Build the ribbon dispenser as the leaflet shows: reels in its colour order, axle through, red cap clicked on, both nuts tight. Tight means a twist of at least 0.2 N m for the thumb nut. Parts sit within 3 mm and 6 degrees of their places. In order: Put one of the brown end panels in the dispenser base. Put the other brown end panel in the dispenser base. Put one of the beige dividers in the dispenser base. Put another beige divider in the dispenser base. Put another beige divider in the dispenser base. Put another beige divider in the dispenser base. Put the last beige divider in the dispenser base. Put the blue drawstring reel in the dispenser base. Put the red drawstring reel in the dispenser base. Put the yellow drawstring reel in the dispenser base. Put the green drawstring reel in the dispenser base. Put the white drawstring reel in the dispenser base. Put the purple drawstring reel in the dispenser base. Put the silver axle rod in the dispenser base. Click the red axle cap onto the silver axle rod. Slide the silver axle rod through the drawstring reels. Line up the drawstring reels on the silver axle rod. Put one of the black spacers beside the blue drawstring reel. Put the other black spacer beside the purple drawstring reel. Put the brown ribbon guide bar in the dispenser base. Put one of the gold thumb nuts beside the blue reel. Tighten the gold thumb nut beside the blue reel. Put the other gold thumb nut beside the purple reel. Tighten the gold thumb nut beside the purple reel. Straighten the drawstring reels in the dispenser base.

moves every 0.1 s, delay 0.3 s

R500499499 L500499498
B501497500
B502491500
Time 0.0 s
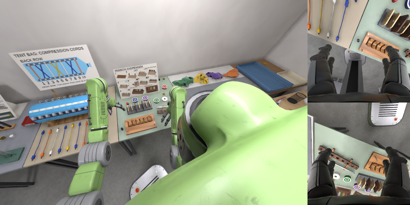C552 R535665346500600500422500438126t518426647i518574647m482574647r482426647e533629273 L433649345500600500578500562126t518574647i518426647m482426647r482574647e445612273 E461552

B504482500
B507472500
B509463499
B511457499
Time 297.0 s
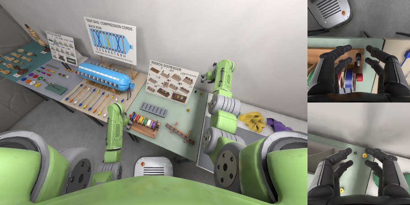C557 R613656407505588547599501487031t518477646i518523646m482523646r482477646e578597307 L448689322499600500408499539034t518525647i518475647m482475647r482525647e452639246 E500557

L477471512509506507500t500502500i500498500m500498500
L473474515509507508500t500502500i500498500m500498500r500502500
L471476517508508508500t500502500i500498500m500498500
L470478519508508508500
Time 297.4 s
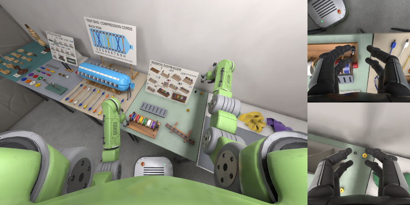C557 R613656407505588547599501487031t518477646i518523646m482523646r482477646e578597307 L442675326494599509411491545038t518527647i518473647m482473647r482527647e452636247 E500557

L469480520508508508500t500501500i500498500m500498500r500502500
L469481521508507508500t500501500
L470482521508507508500t500501500
L471482520507507508500i500499500
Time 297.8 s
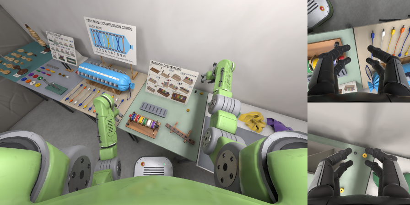C557 R613655407505588547599501487031t518477646i518523646m482523646r482477646e578597307 L431666334486597521418477552042t518529647i518472647m482471647r482528647e451635250 E500557

L473484518507507507500
L478487513506506506500
L485490508504504504500
L493494504
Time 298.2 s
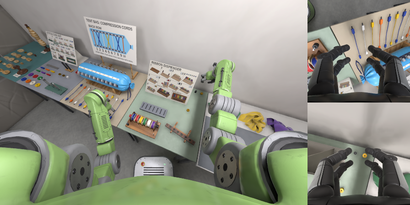C557 R613656407505588547599501487031t518477646i518523646m482523646r482477646e578597307 L418658343478592533427462557044t518530647i518470647m482470647r482530647e450635256 E500557

L497498500501500501500
hold
hold
L500499499
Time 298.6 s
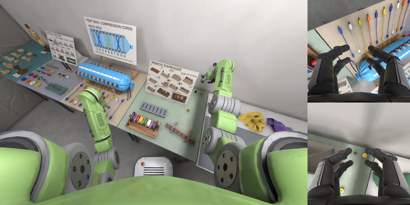C557 R613655407505588547599501487031t518477646i518523646m482523646r482477646e578597307 L411654348476588540433455559044t518530647i518470647m482470647r482530647e448635259 E500557

hold
R499501499 L500502499
R499506499 L500507499e500508501
R499513498e500523501 L500514499e500516502
R499520498e500530501 L499520499e499522502
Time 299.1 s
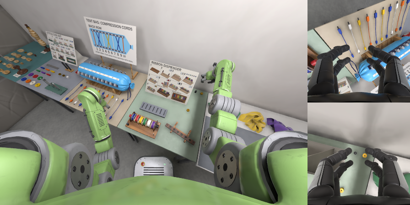C557 R613656407505588547599501487031t518477646i518523646m482523646r482477646e578597307 L411654348475588540433454559044t518530647i518470647m482470647r482530647e448635259 E500557

R500524499e500528502 L499525499e500526501
R500528499e500527502 L499529499e500528500
R499531499e500527502 L500531499e501527498
R499527499e500524502 L500527499e500525499
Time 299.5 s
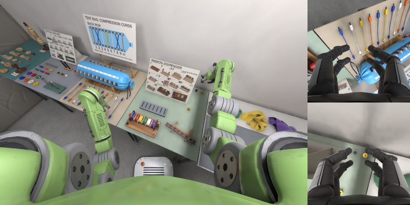C557 R613655407505588547599501487031t518477646i518523646m482523646r482477646e578600307 L411654348475588540433454559044t518530647i518470647m482470647r482530647e448637259 E500557

R499522499e500522502 L500523499e500524501
R500520499e500522501 L499521499e500523501
R500521498e500522501 L499521499e500522501
R500519498e500520501 L500520499e500521502
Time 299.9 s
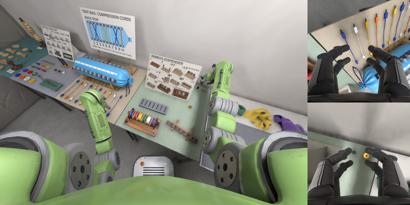C557 R613658407505588546599501487031t518477646i518523646m482523646r482477646e578600307 L411656348475588540433454559044t518530647i518470647m482470647r482530647e448636258 E500557

R499514499e500519502 L500515499e499520503
R499507499 L500508499
hold
L499499499
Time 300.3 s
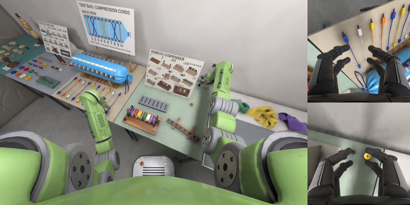C557 R613658407505588547599501487031t518477646i518523646m482523646r482477646e578601307 L411656348475588540433454559044t518530647i518470647m482470647r482530647e448638258 E500557

hold
hold
R499500500
R497502503
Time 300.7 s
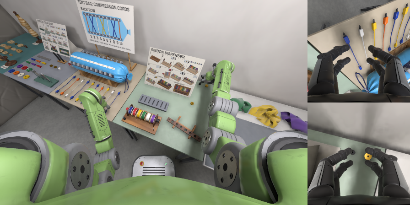C557 R613657407505588547599501487031t518477646i518523646m482523646r482477646e578600307 L411655348475588540433454559044t518530647i518470647m482470647r482530647e448636259 E500557

R495504506
R493506509
R491507511
R491508511
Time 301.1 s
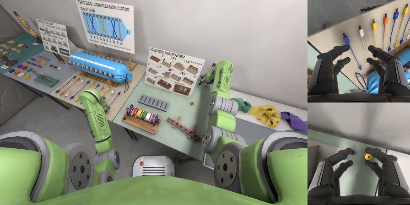C557 R612658409505588547599501487031t518477646i518523646m482523646r482477646e578600309 L411655348475588540433454559044t518530647i518470647m482470647r482530647e448636259 E500557

R492509509m500499500
R495510506m500500501
R498510503m500500501
R499510501m500501500
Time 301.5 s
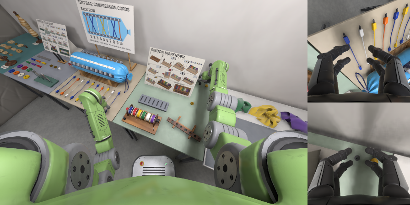C557 R609662414505588546599501487031t518476646i518523646m482523646r482477646e577597313 L411655348475588540433454559044t518530647i518470647m482470647r482530647e448636259 E500557

R499509501m500500499
R500507501
R500504500
R500502499
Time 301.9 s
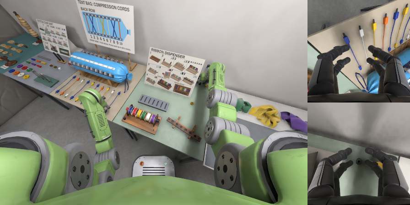C557 R608667416505588546599501487031t518476646i518523646m482523647r482477646e578596315 L411655348475588540433454559044t518530647i518470647m482470647r482530647e448636259 E500557

hold
hold
hold
hold
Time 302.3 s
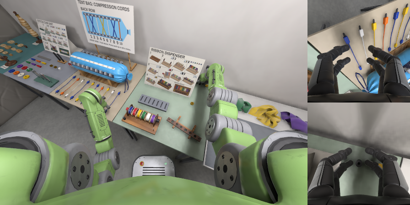C557 R609668416505588547599501487031t518476646i518523646m482523646r482477646e578595316 L411655348475588540433454559044t518530647i518470647m482470647r482530647e448636258 E500557

hold
hold
R499498497
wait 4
Rt500504500i500496500m500496500r500504500
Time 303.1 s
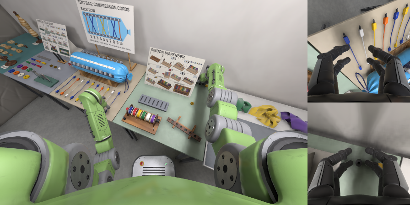C557 R608668416505588547599501487031t518476646i518523646m482523646r482477646e578595316 L411655348475588540433454559044t518530647i518470647m482470647r482530647e448636259 E500557

hold
Rt500500501i500499500m500500501r500501500
Rt500506498i500490497m500490497r500510497
Rt500501500i500499500m500499500r500501500
Rt500506498i500493498m500492498r500507498
Rt500500501i500502501m500501501r500498501
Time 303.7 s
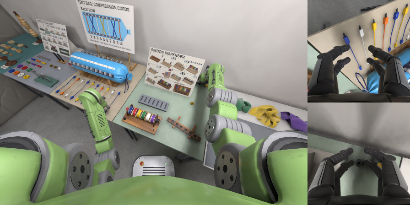C557 R608668416505588547599501487025t518479647i518521646m482521647r482480646e578595316 L411655348475588540433454559044t518530647i518470647m482470647r482530647e448636259 E500557

Rt500503499i500496499m500496499r500504499
Rt500511496i500484494m500484494r500517494
Rt500519491i500472486m500472486r500528486
Ri500477488
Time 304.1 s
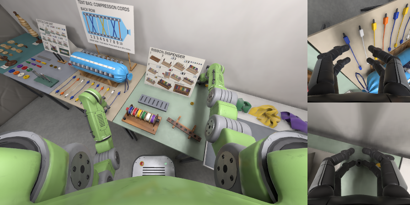C557 R608668416505588547599501487016t518484645i518515645m482516645r482484645e578595316 L411655348475588540433454559044t518530647i518470647m482470647r482530647e448636259 E500557

Rt500492504i500512506m500502502r500497502
Rt500493504i500509505m500501501r500499501
Rt500498502i500501502m500493498r500506499
Rt500507497i500488495m500484493r500515494
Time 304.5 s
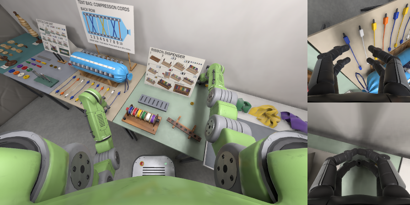C557 R608668416505588547599501487000t518492642i518503640m482514645r482487645e578595316 L411655348475588540433454559044t518530647i518470647m482470647r482530647e448636259 E500557

Rt500510495i500485493m500482492r500517492
Rt500496502i500508503m500500501r500500501
hold
hold
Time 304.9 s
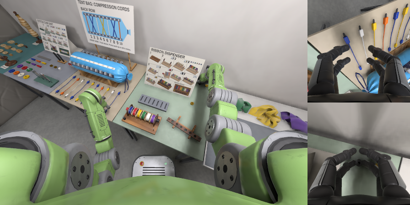C557 R608668416505588547599501487000t518491644i518504642m482514646r482486646e578595316 L411655348475588540433454559044t518530647i518470647m482470647r482530647e448636259 E500557

hold
R499496497
R499492495
R498488493m500498500
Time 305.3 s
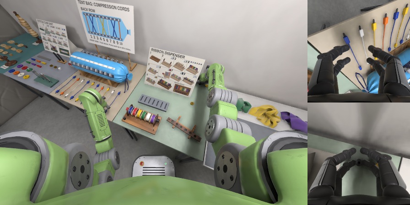C557 R609668416505588547599501487011t518486646i518513646m482516647r482485647e578595316 L411655348475588540433454559044t518530647i518470647m482470647r482530647e448636259 E500557

R498486490500499500500r500502500
R499488483500497500500
R501491477500494500500m500498499
R503494473500493500500m500497499r500503499
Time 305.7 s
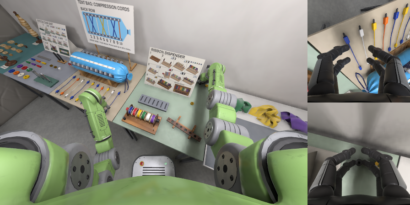C557 R608665414505588547599501487012t518486646i518514646m482515647r482484647e577598312 L411655348475588540433454559044t518530647i518470647m482470647r482530647e448636258 E500557

R504495472500493500500
R503497477499494500500
R501497484499495501500m500497499
R500498492
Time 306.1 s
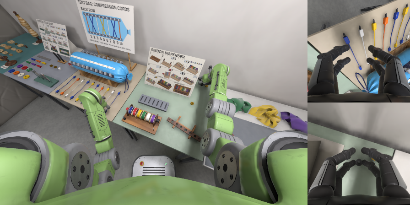C557 R609662404502588547600500496012t518486647i518514646m482515647r482485647e576605302 L411655348475588540433454559044t518530647i518470647m482470647r482530647e448636259 E500557

R500499497500499500500r500503498
hold
Rr500503498
Rm500496498
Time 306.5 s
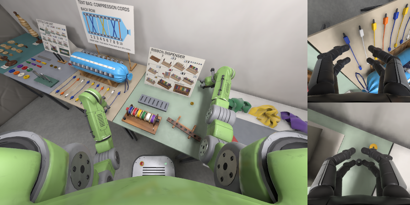C557 R609661399499588547600501501012t518486647i518514646m482515647r482485647e577607300 L411655348475588540433454559044t518530647i518470647m482470647r482530647e448636259 E500557

hold
Rr500504499
hold
hold
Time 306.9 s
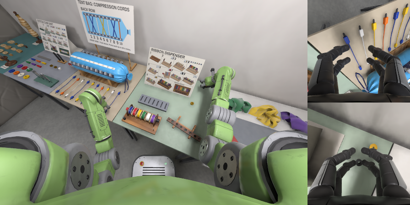C557 R609661399499588547600500501012t518486647i518514646m482515647r482485646e577607300 L411655348475588540433454559044t518530647i518470647m482470647r482530647e448636259 E500557

R500498499 L500499499
R500494499e500497501 L500494499e500496501
R499486498e500490501 L499487499e500489501
R499479498e500482501 L499480499e499482502
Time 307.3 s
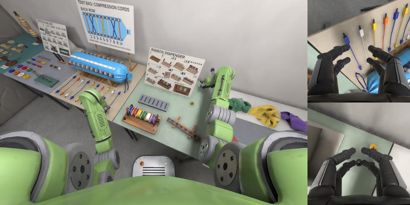C557 R609661399499588547600500501012t518486647i518514646m482515646r482485646e577607300 L411655348475588540433454559044t518530647i518470647m482470647r482530647e448636259 E500557

R499474499m500496499e500477502 L499474499e499478503
R500473499e501476502 L500473499e499477503
R500474499r500505499e500476502 L500475499e500477502
R500478499e500477501 L500479499e500478500
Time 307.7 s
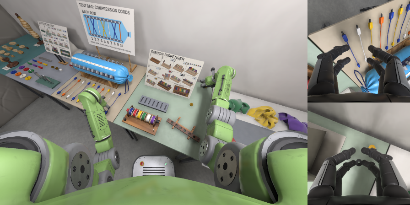C557 R609659399499588547600500501012t518486647i518514646m482515646r482485646e577608299 L411654348475588540433454559044t518530647i518470647m482470647r482530647e448637259 E500557

R499478499e500478501 L499479499e500478500
R499478499r500505499e500478501 L500479499e500478501
R500477499m500495498e500477501 L500477499e500478501
R500477499e500477501 L500477499e500478501
